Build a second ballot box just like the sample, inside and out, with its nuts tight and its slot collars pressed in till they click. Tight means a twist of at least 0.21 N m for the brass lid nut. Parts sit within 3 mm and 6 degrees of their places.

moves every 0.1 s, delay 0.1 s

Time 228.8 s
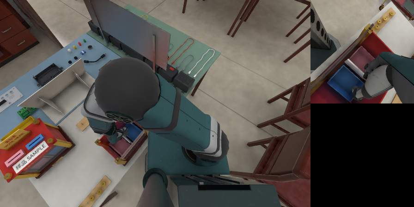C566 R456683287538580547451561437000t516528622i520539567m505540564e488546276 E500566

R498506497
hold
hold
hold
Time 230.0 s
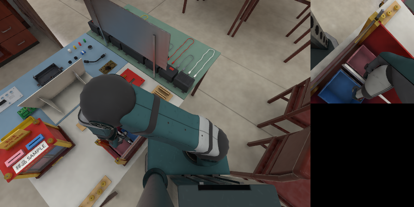C566 R455698286538580547451560437000t516528622i520539567m505540564e478556276 E500566

hold
hold
Rt500490500
Rt500505500
R500500500t502522496
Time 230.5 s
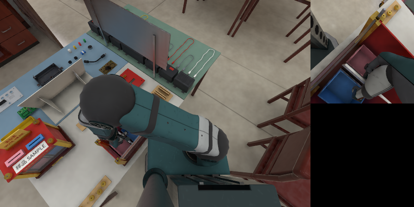C566 R455698286537580547450560437000t516524623i520539567m505540564e478556276 E500566

Rt501523496
Rt502522495
Rt503521493
Rt503521492m500499499
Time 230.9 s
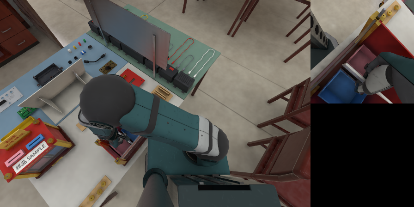C566 R455698286537580547450560437000t517543621i520539567m505541564e478556276 E500566

Rt505521492i500500499
Rt503515495
Ri500501500
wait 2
R501501501
R502501502500502500500t502512496i500501500m500498500
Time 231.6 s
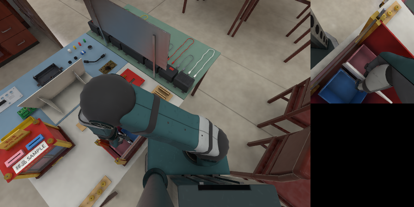C566 R455698286537580547451560437000t518545621i521541567m505543564e478556276 E500566

R503501503
R504501504500502500500
R503501503
Ri501501499
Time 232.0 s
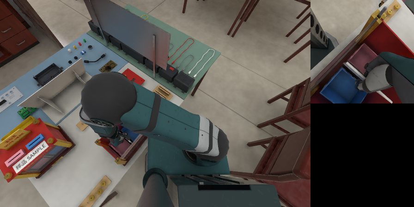C566 R456698287537580547450560438000t518545621i521542566m505543563e478556277 E500566

hold
hold
Rt490485501i499496500
Rt491488501i499496501
R501501501t494489501
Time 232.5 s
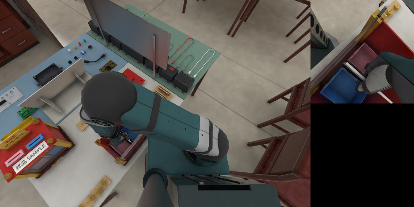C566 R456698288538580547450560438000t511536622i521540566m505541564e478556278 E500566

Rt497489500m500499500
Rt501488501
Rt504495501
Rt505501500
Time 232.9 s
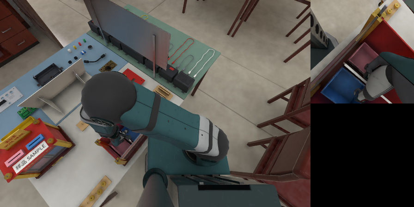C566 R456698288538580547449560438000t511524623i521539567m505540564e478556278 E500566

Rt504502500
hold
Rt501501500
hold
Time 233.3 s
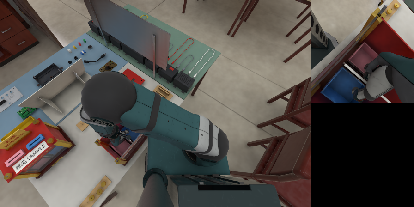C566 R456698288538580547449560438000t515527623i521539567m505540564e478556278 E500566

hold
R500493499
R500485499
R500476499t500499500
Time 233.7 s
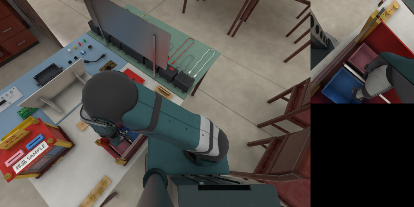C566 R456695287538580547449560438000t515527623i521539567m505540564e480554277 E500566

R500471500
R500475500
R500483500
R500491500
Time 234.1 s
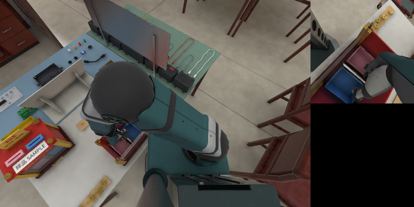C566 R456685287538580547449560438000t515527623i521539567m505540564e487547276 E500566

hold
hold
hold
Rt501480502i500502530m500507538
Rt500465501i501526555m499553562
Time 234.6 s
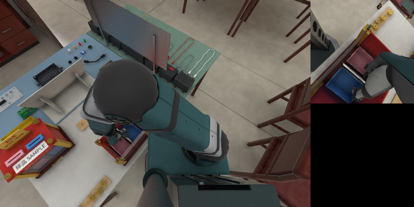C566 R456684287538580547449560438000t515526623i520538568m506540565e488546276 E500566

Rt500466499i503561552m493565552
Ri500558527m498549521
Ri500540506m503523501
Ri500545498m503510499
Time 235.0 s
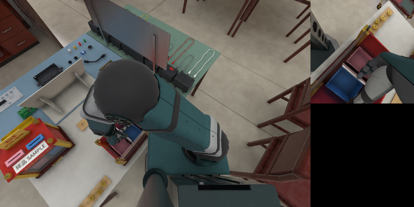C566 R455682287538580547449560438076t515489623i520563626m502597626e488545276 E500566

Ri501553492
Ri501559488
Ri501561486
Ri502564482m500501500
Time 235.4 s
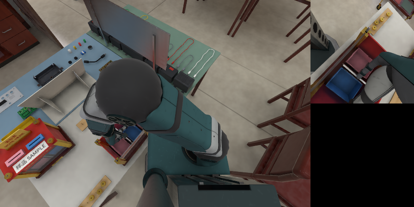C566 R455681287538580547449560438082t515488623i520565628m504606625e489545275 E500566

Ri502567479
Ri502569478
Ri502569478
Ri502569478
R501508504t500515501i501532496m500489500
R501501504t500516501i501524497m500488500
R500490505500501500500t500514500i501518497m500488500
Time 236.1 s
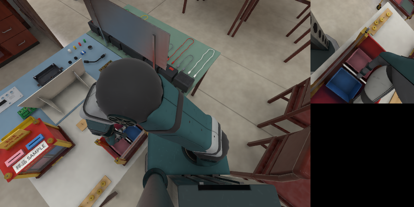C566 R455681287538580547449560438079t515492624i520569628m504604625e489545275 E500566

R496473507500504501500t500505500m500489500
R488467514500508502500t500504500i500502500m500495500
R478475526501514504500m500495500
R471490537501519506500t500505500i500497500m500501500
